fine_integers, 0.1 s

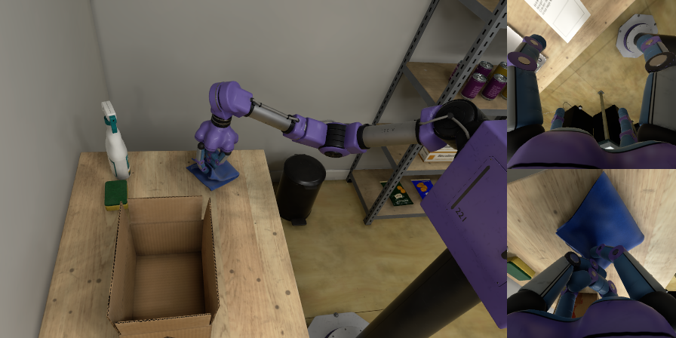R 634 -501 59, 14 9 -99, -50 87 0, 0, tips 0 23 142, 9 0 178, 0 -25 101, -15 0 181. L 444 406 299, 0 0 -100, 0 -100 0, 195, tips 0 110 179, 110 0 179, 0 -110 179, -110 0 179. Camera 781 300 940, -24 -64 -73, -97 21 13
63401,-50091,5868,-7663,28777,695,0,0,2295,14192,937,9,17764,-1,-2461,10079,-1478,-37,18086,44407,40560,29861,-31412,0,-1,19540,0,10978,17881,10986,0,17877,2,-10986,17877,-10986,-5,17877

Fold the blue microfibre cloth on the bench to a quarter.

63714,-49863,4461,-7654,28755,664,27,0,2772,13465,492,-7,17582,-1,-2468,10868,-709,-31,17698,44409,40563,29862,-31412,-1,-6,19540,0,10979,17881,10987,0,17877,2,-10986,17877,-10987,-4,17877
